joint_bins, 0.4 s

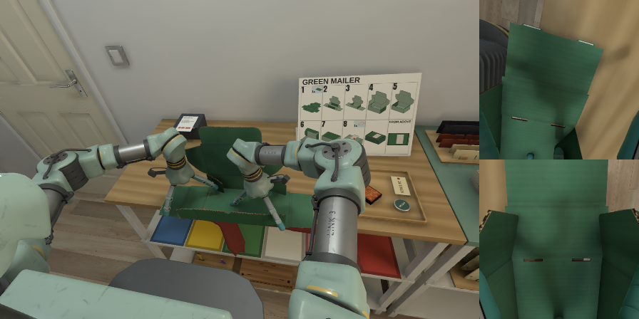R joints 91 14 -111 84 -123 100 67, 525 -108 816, -1 -26 -97, -88 45 -11, 142, tips 0 -108 127, 105 61 118, -105 61 117. L joints 81 33 -91 90 -134 107 70, 535 194 829, 0 9 -100, 68 73 6, 142, tips 0 108 128, 94 -54 130, -96 -57 128. Torso joints 324. Base. Camera 38 -189 1506, 69 22 -69, 20 -97 -11

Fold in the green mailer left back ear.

128 128 128 128 128 128 128 254 128 128 128 128 128 129 128 128 129 138 164 120 131 140 117 67 255 128 128 128 128 128 128 130 129 130 128 128 128 128
